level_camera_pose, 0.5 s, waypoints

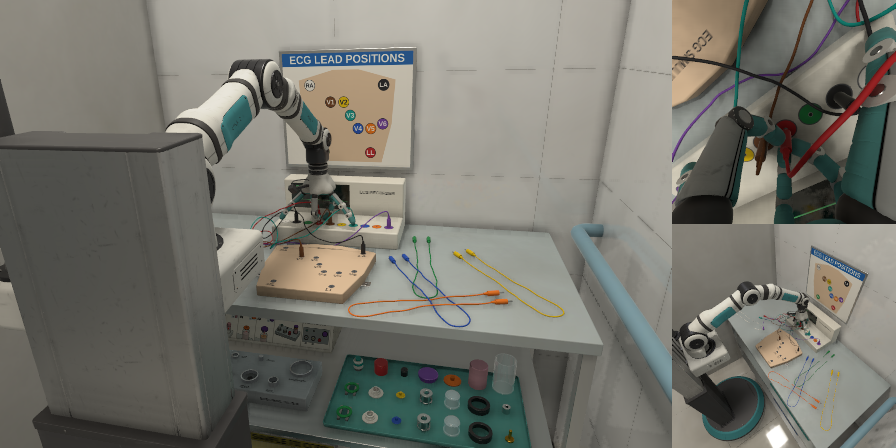R -64 500 1385, 0 100 0, 24 0 97, 15, tips 0 -12 130, 111 -37 130, 9 10 131, -12 17 142, -112 -36 129. Base. Camera 570, -1 35 94, 100 3 0
R484625596500600500524500597015t500500500i500500500m500500500r500500500l500500500 B500500500

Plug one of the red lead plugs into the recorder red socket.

R484626597500600500524500597022t500491503i501500500m502506503r502497491l501501501
